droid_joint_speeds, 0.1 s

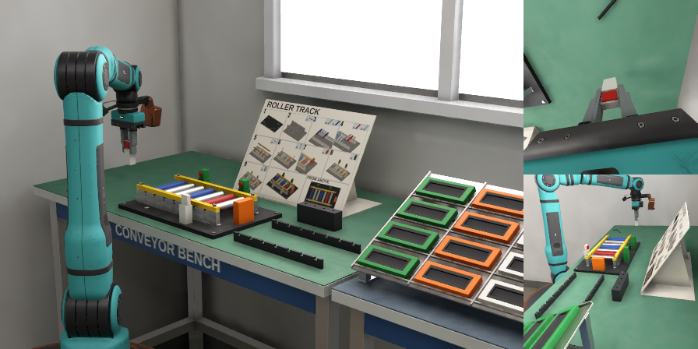R joints -60 -1 105 0 76 39, 353 498 928, 0 0 -100, -36 93 0, 25. Base. Camera -496 -1936 1508, 46 85 -25, 88 -48 -1

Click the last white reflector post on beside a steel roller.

[0.00, -0.39, 0.38, 0.00, 0.00, -2.03, 1.00, 0.000, 0.000, 0.00]
